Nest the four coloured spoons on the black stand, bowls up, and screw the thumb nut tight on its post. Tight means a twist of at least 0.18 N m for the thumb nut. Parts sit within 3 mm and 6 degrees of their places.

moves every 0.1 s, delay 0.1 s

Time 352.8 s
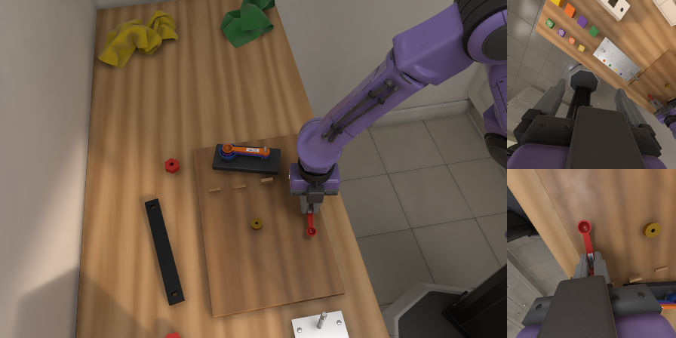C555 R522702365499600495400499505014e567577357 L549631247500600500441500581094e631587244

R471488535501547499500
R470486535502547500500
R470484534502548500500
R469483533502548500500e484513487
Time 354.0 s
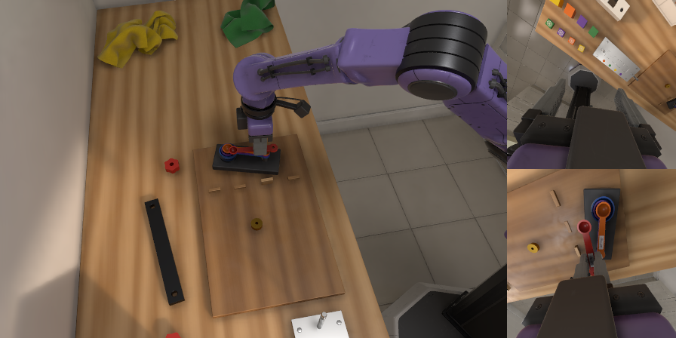C555 R496690396499600500498500600014e553590354 L549631247500600500441500581094e631586244

R493504511
R497506505500505500500
R500507502
R501506501
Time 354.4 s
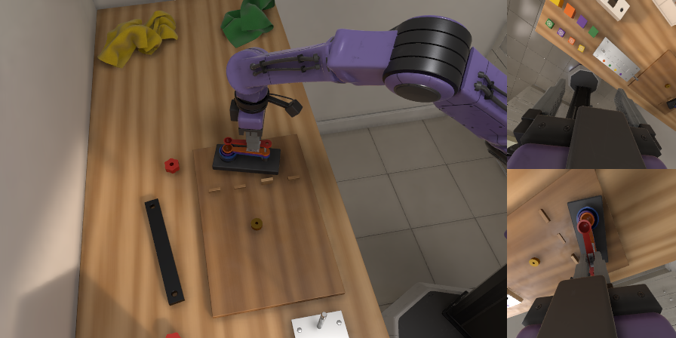C555 R493691400500600501511499599014e550593356 L549631247500600500441500581094e631587244

R501505501
hold
hold
hold
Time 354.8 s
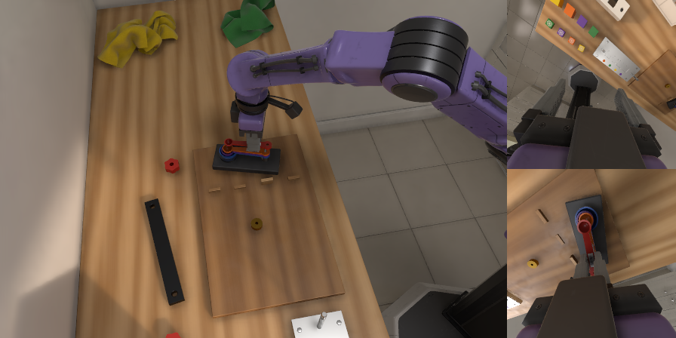C555 R493693400500600501511499599014e550594356 L549631247500600500441500581094e631587244

hold
R499501500500501499500
R498502501500501497500
R496504502500501496500
R497504502500501496500
R498504501
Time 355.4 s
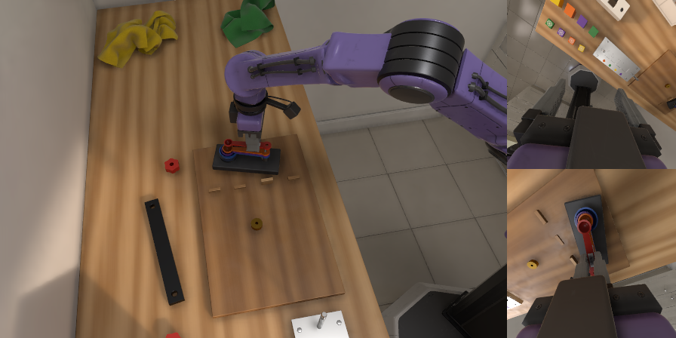C555 R493693401502600501512499599014e549595357 L549631247500600500441500581094e631587244

Re497505498
R500502500
R500502500
R500503500
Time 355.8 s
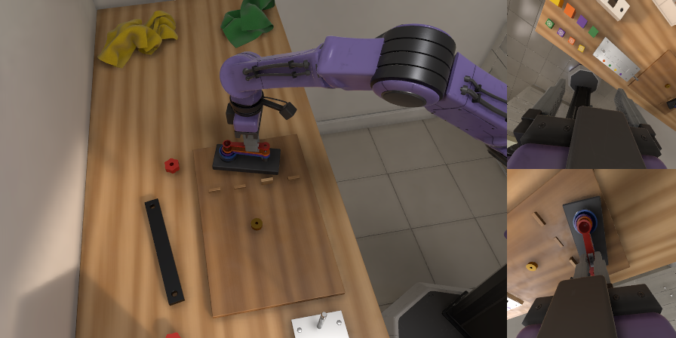C555 R492694401504600501513499599014e547597357 L549631247500600500441500581094e631587244

R500504501
R500505501
R501506500
R501507500
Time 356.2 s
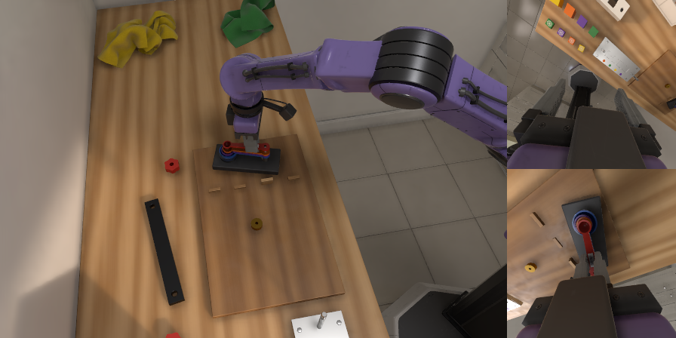C555 R492696401504600501513499599014e547598357 L549631247500600500441500581094e631587244

R502506500
R501504500
hold
hold
